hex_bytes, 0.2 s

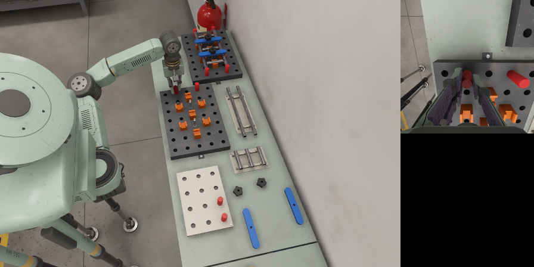R -114 936 861, 0 100 0, 98 0 20, 18. Base. Camera 1006, 0 84 55, 100 0 0

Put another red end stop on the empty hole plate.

800800820800800800FF9800800800
